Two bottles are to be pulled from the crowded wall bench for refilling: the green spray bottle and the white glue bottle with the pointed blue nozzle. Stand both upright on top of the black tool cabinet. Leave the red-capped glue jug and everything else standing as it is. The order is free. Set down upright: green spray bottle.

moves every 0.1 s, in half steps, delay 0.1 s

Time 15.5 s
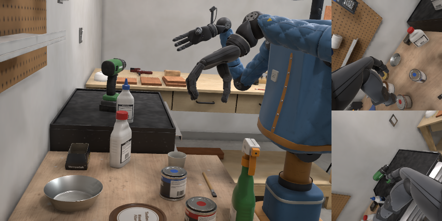C514 R526516653453518413424543550096t517487622i529606624m506607625r482607621e604567690 L536545474498594467600503501062t516493623i527414624m506414625r484414621e613509434

L581500435483506496500
L571502443488504497500
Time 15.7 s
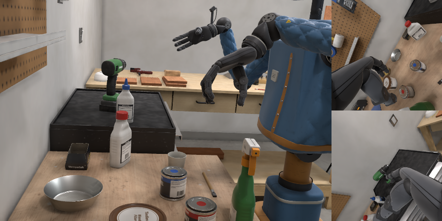C514 R526516653453518413424543550096t517487622i529606624m506607625r482607621e604567690 L545545467497592461600502498062t516493623i527414624m506414625r484414621e624509431

L559506451490504498500
L540510461
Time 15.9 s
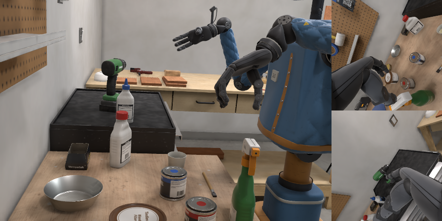C514 R526516653453518413424543550096t517487622i529606624m506607625r482607621e604567690 L553545460497590457600501496062t516493623i527414624m506414625r484414621e635510430

L526514474497500497500
L512508486
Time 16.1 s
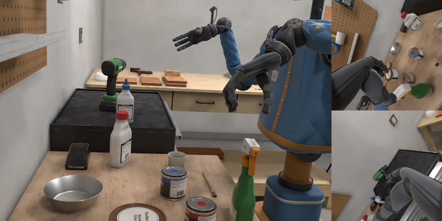C514 R526516653453518413424543550096t517487622i529606624m506607625r482607621e604567690 L556547456497589455600501496062t516493623i527414624m506414625r484414621e643510430

hold
L503498501
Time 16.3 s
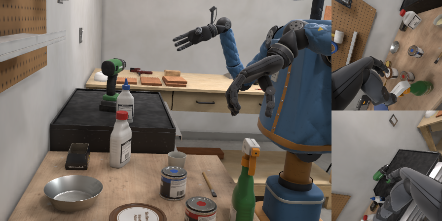C514 R526516653453518413424543550096t517487622i529606624m506607625r482607621e604567690 L557548455498589454600500496062t516493623i527414624m506414625r484414621e645510430

hold
L503500501t500496500i500504500m500503500r500503500
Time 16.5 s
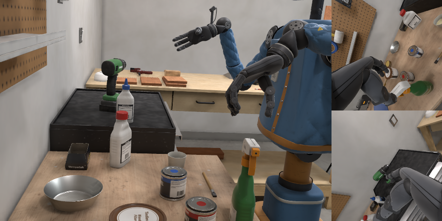C514 R526516653453518413424543550096t517487622i529606624m506607625r482607621e603567690 L557548455498589455600500496062t516493623i527414624m506414625r484414621e645510430

L500508496t500495500i500503500m500501500r500505500
L501520491t501485499i499508500m500504499
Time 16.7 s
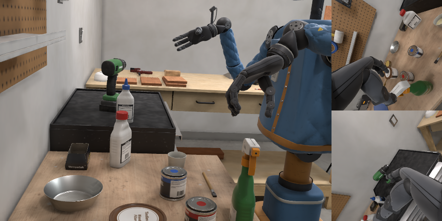C514 R526516653453518413424543550096t517487622i529606624m506607625r482607621e603567690 L557548455498589455600500496059t516491623i527415624m506416625r484415621e645510430

L500534485501500502500t500499500i500501500m500501500
L500546480t501491500i499507500m500504500
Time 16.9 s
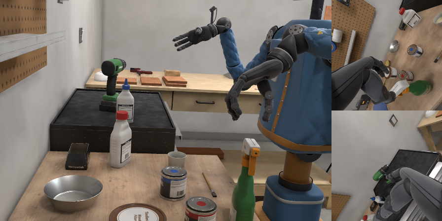C514 R526516653453518413424543550096t517487622i529606624m506607625r482607621e604567690 L557551454498589455600500496049t517484623i527419624m506417624r484418621e646510430

L501550478t500505500i500499500m500501500
L500550476t500503500m500501500
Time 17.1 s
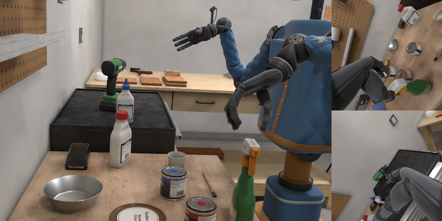C514 R526516653453518413424543550096t517487622i529606624m506607625r482607621e604567690 L557557452498589455600500496047t517483623i526421624m506419624r484419621e648510430

L499544478
L502534484
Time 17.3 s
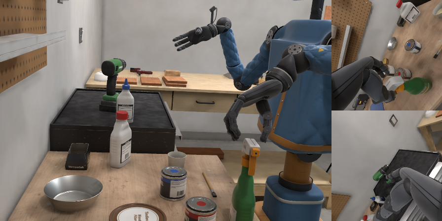C514 R526516653453518413424543550096t517487622i529606624m506607625r482607621e604567690 L556563449498589455600500496050t517486623i527419624m506419624r484419621e649511430

L501524487
L502518490
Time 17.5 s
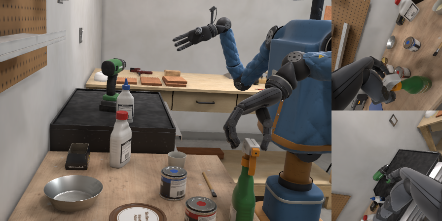C514 R526516653453518413424543550096t517487622i529606624m506607625r482607621e604567690 L556567447498589455600500496052t517487623i527419624m506419624r484419621e649511430

L502510495
hold
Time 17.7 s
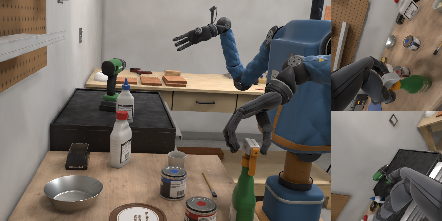C514 R526516653453518413424543550096t517487622i529606624m506607625r482607621e604567690 L556569446498589455600500496052t517487623i527419624m506419624r484419621e650511430

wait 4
L502496504
L500496504
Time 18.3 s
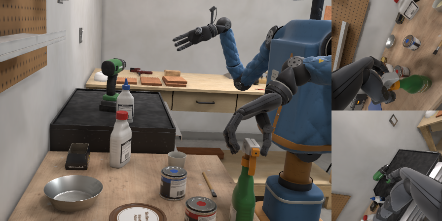C514 R526516653453518413424543550096t517487622i529606624m506607625r482607621e604567690 L556569446498589455600500496052t517487623i527419624m506419624r484419621e650511430

hold
L503498501
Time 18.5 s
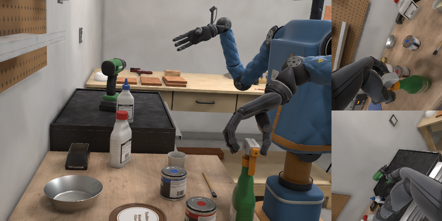C514 R526516653453518413424543550096t517487622i529606624m506607625r482607621e604567690 L556569446498589455600500496052t517487623i527419624m506419624r484419621e649511430

hold
Lt500498500i500502500m500501500r500502500
L502498499t500495500i500505500m500505500r500505500
L503498497
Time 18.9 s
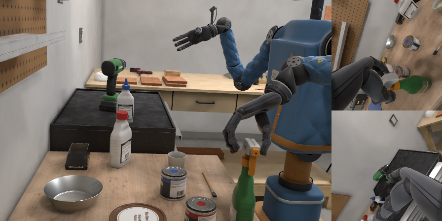C514 R526516653453518413424543550096t517487622i529606624m506607625r482607621e604567690 L556569446498589455600500496051t517487623i527419624m506419624r484419621e649511430

Lt500495500i500505500m500505500r500505500
Lt500496500i500504500m500505500r500505500
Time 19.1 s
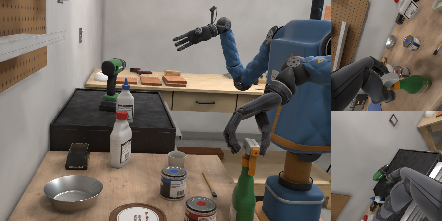C514 R526516653453518413424543550096t517487622i529606624m506607625r482607621e604567690 L556569446498589455600500496045t517484623i526423624m506422624r485422621e649511430

Li500504500m500505500r500505500
Lt500497500i500504500m500505500r500505500
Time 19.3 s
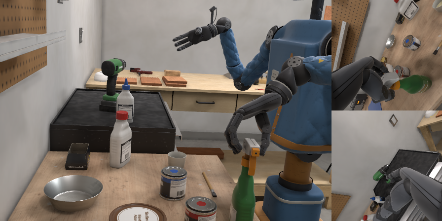C514 R526516653453518413424543550096t517487622i529606624m506607625r482607621e604567690 L556569446498589455600500496040t517481623i526425624m506425624r485425621e650511430

Lt500497500i500504500m500505500r500506500
Lt500497500i500504500m500505500r500505500
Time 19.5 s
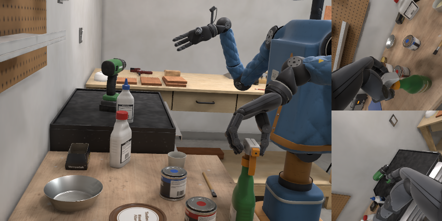C514 R526516653453518413424543550096t517487622i529606624m506607625r482607621e604567690 L556569446498589455600500496036t517480623i526427624m506428624r485428621e650511430

Lt500497500i500504500m500505500r500506500
Lt500496500i500504500m500505500r501506500
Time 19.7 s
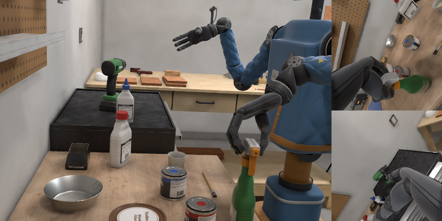C514 R526516653453518413424543550096t517487622i529606624m506607625r482607621e604567690 L556569446498589455600500496031t517478623i526430624m506431624r486432621e650511430

Lt500496500i500504500m500505500r501506500
Lt500496500i500504500m500505500r501506500
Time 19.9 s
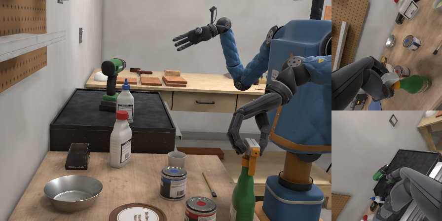C514 R526516653453518413424543550096t517487622i529606624m506607625r482607621e604567690 L556569446498589455600500496027t517476623i525432624m506434624r486435621e650511430

Lt500499500i500504500m500505500r500501500
Lt500501500i500504500m500499500
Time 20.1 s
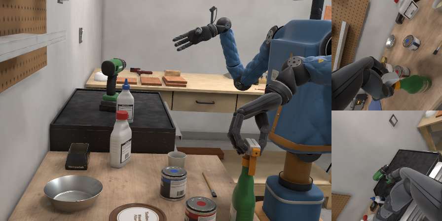C514 R526516653453518413424543550096t517487622i529606624m506607625r482607621e604567690 L556569446498589455600500496023t517475624i525435624m506437625r486438622e650511430

Li500504500m500499500r500499499
Li500502500
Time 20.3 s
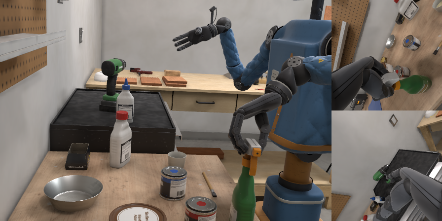C514 R526516653453518413424543550096t517487622i529606624m506607625r482607621e604567690 L556569446498589455600500496022t517476624i525437625m506437625r486438622e650511430

Lt501487497i500505498m500505498r500502499
Lt502474493i499511496m500509497r500503499
Lt504465487i499517493m500511496r500504499
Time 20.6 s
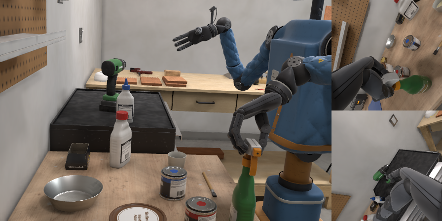C514 R526516653453518413424543550096t517487622i529606624m506607625r482607621e604567690 L556569446498589455600500496021t517475623i525438625m506437625r486438621e649511430

Lt504467488r500504499
Li499518493m500512496
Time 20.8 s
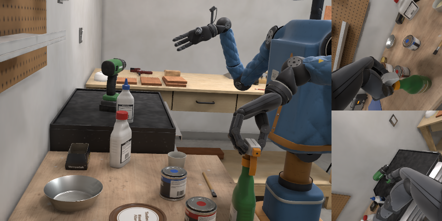C514 R526516653453518413424543550096t517487622i529606624m506607625r482607621e604567690 L556569446498589455600500496018t517472623i525438624m506438625r486438621e649511430

Lr500505498
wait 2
L499484503
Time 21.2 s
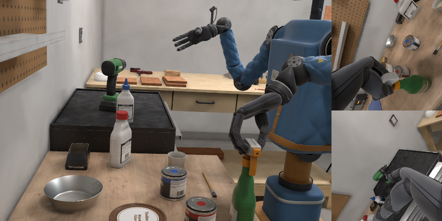C514 R526516653453518413424543550096t517487622i529606624m506607625r482607621e604567690 L556569446498589455600500496018t517473623i525438624m506438625r486439621e650511430

L498466505
L496442511
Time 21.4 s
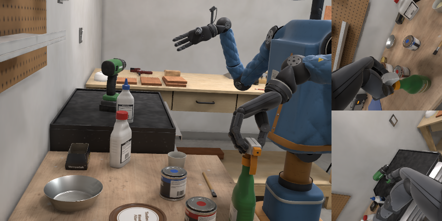C514 R526516653453518413424543550096t517487622i529606624m506607625r482607621e604567690 L556567446498589455600500496018t517473624i525438624m506439625r486439620e649511430

L496424515498502501500
L492408521498508501500
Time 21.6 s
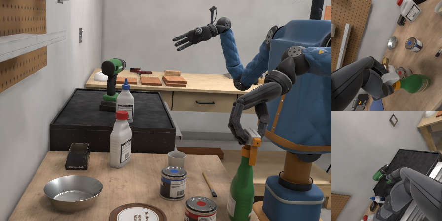C514 R526516653453518413424543550096t517487622i529606624m506607625r482607621e604567690 L555561447498589455600500496018t517473624i525438624m506439625r486439620e649510430

L487400530500514500500
L475408548500518500500t503467487m500511495r500503499
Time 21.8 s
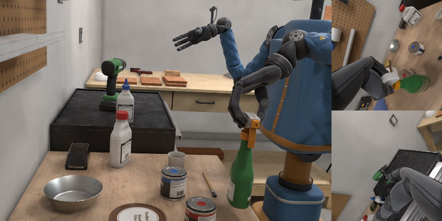C514 R526516653453518413424543550096t517487622i529606624m506607625r482607621e604567690 L554551450496589455600500491018t517473624i525438624m506439625r486439620e648510430

L463424566500518500500
Re500500500 L453450579500520500500e414490502
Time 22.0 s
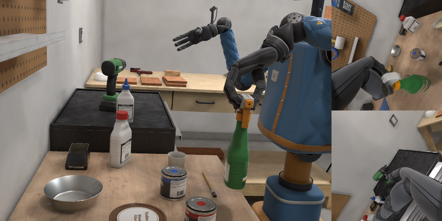C514 R526516653453518414424543550096t517487622i529606624m506607625r482607621e604567690 L550542455493589455599500484018t517473624i525438624m506439625r486439620e643510430

L449474589501524502500
L449486594499526503500
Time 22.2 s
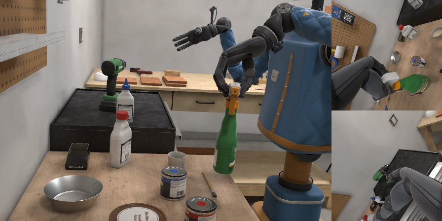C514 R526516653453518413425543550096t517487622i529606624m506607625r482607621e604567690 L544538465489589456597500476018t517473624i525438624m506439625r486439620e634509430

L452494595500526500500
L454496596500528500500
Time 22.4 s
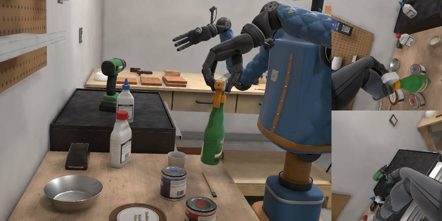C514 R526516653453518413425543550096t517487622i529606624m506607625r482607621e604567690 L538537475485589457594500466018t517473624i525438624m506439625r486439620e624507431

L455494598501530502500
L458494599501530502500e420490532
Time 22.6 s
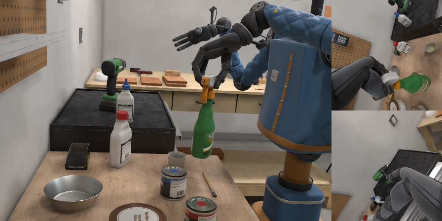C514 R526516653453518413425543550096t517487622i529606624m506607625r482607621e604567690 L532537486480589459590500456018t517473624i525438624m506439625r486439620e614507434

L462494599500530500500e423490538
L464494598500530500500e426494541
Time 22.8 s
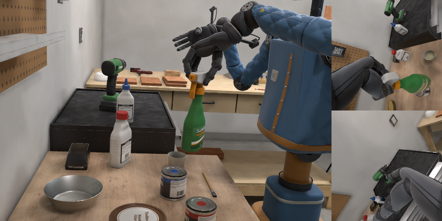C514 R526516653453518414425543550096t517487622i529606624m506607625r482607621e604567690 L528537494477589461586500449018t517473624i525438624m506439625r486439620e605506437

L465494600501532502500e428498546
L465494600501532502500e431496552
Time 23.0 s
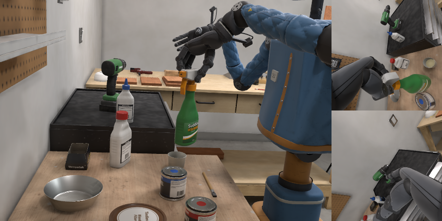C514 R526517653453518414425543550096t517487622i529606624m506607625r482607621e604567690 L523537508472589465577500437018t517473624i525438624m506439625r486439620e596506442

L467494599501532502500e437496551
L469494600501532502500
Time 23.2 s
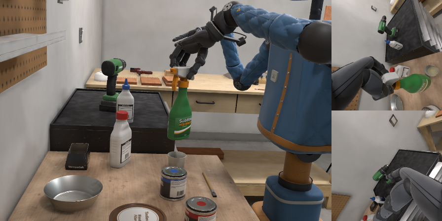C514 R526516653453518414425543550096t517487622i529606624m506607625r482607621e603567690 L518537519467589469569500428018t517473624i525438624m506439625r486439620e589505448

L472494601501532502500
L472494601501532502500
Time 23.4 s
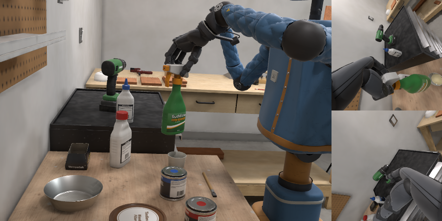C514 R526517653453518413425543550096t517487622i529606624m506607625r482607621e604567690 L515537528465589472562500422018t517473624i525438624m506439625r486439620e582505454

L472494601501530502500
L474494601500530500500e454498570
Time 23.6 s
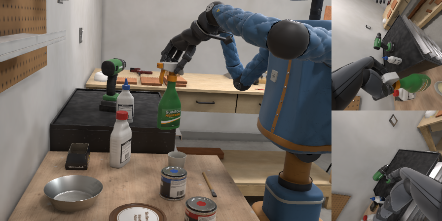C514 R526517654453518414425543550096t517487622i529606624m506607625r482607621e604567690 L510537542461589478549500413018t517473624i525438624m506439625r486439620e575505461

L474494601500530500500e458494575
L475494600501528502500
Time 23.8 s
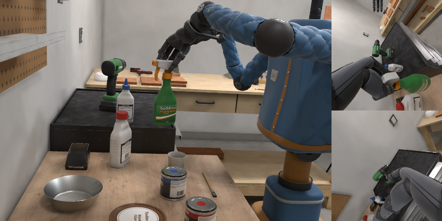C514 R526516654453518413425543550096t517487622i529606624m506607625r482607621e604567690 L507537554459589482539499408018t517473624i525438624m506439625r486439620e570505470

L475496600501526502500
L474494601501524502500t502468487m500512494r500502500
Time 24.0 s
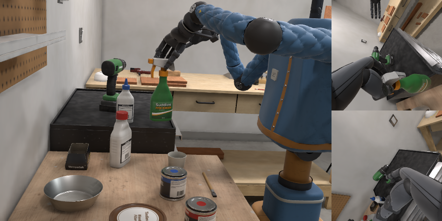C514 R526517654453518413424543550096t517487622i529606624m506607625r482607621e604567689 L503537565457589486529499404018t517473624i525438624m506439625r486439620e565505479

L474494601503524501500
L473492599503522501500
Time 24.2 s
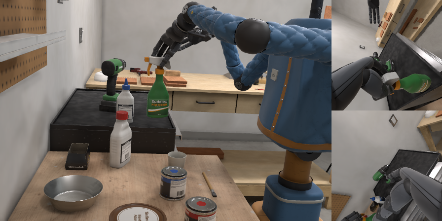C514 R526517654453518413425543550096t517487622i529606624m506607625r482607621e604567689 L500537577456589490520499402018t517473623i525438624m506439625r486439621e561505489

L476496595501518502500r500504499
L482510580501514502500e495500589
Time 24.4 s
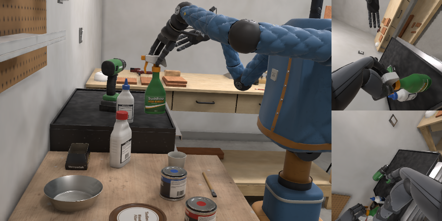C514 R526517654453518413425543550096t517487622i529606624m506607625r482607621e604567689 L496537589455589494512500401018t517473623i525438624m506439625r486439621e559506500

L487522560501512502500e499496572
L491528530e500496541
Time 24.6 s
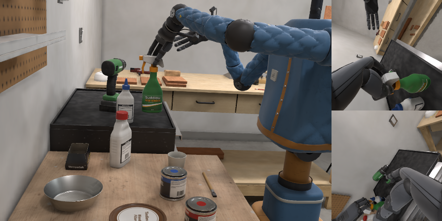C514 R526517654453518414425543550096t517487622i529606624m506607625r482607621e604567690 L495539596455589496508500400018t517473623i525438624m506439625r486439621e558506511

L498526510501502502500e501496517
L501514497e502498504
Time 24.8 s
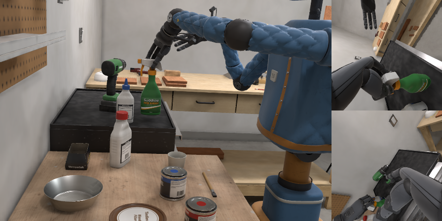C514 R526517654453518414425543550096t517487622i529606624m506607625r482607621e604567690 L493543601455589497505500400018t517473623i525438624m506439625r486439621e559506516

hold
hold
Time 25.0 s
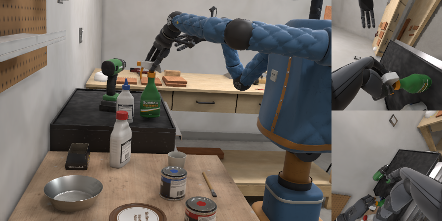C514 R526516653453518413424543550096t517487622i529606624m506607625r482607621e604567690 L493545601455589498505500400018t517473623i525438624m506439625r486439621e559505516

L506496498
hold
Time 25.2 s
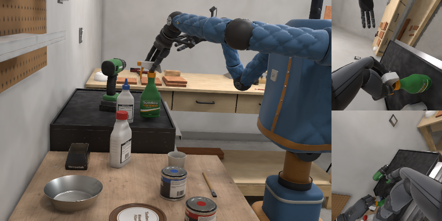C514 R526517654453518413424543550096t517487622i529606624m506607625r482607621e604567690 L493545601455589498505500400018t517473623i525438624m506439625r486439621e559505516

L505500496
L503504497
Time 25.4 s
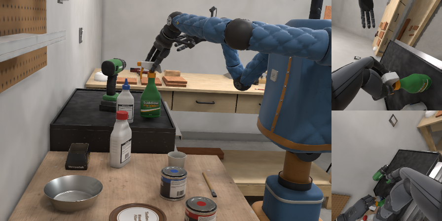C514 R526517654453518413425543550096t517487622i529606624m506607625r482607621e604567690 L493545601455589498505500400018t517473623i525438624m506439625r486439621e559505516

L504504498
L504502498
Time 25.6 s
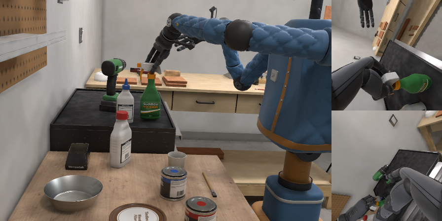C514 R526517654453518413424543550096t517487622i529606624m506607625r482607621e604567690 L493547600455589498505500400018t517473623i525438624m506439625r486439621e558506516

L506500498
L506500498
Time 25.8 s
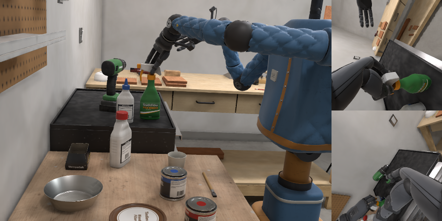C514 R526517654453518413424543550096t517487622i529606624m506607625r482607621e604567690 L493547601455589498505500400018t517473623i525438624m506439625r486439621e558507516

L504500498
L504500498
